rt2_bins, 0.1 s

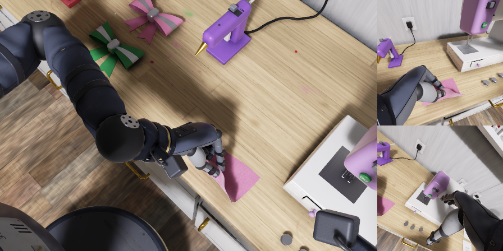R 451 -316 273, 0 0 -100, 100 0 0, 96, tips 15 -12 123, 21 106 124, 4 106 125, -13 107 122, -28 104 102. L 436 -95 61, 2 -56 -83, -100 -3 0, 0, tips 14 -39 125, 16 -53 126, 6 -44 67, -10 -41 59, -22 -41 54. Camera 274 -168 696, 27 26 -93, 70 -72 1

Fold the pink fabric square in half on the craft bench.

0 128 128 128 128 128 128 0 128 128 128 128 128 128 128 128 128 128 128 128 128 128 128 134 128 126 128 142 128 254 128 128 128 128 128 128 128 128 128 128 128 128 128 128 128
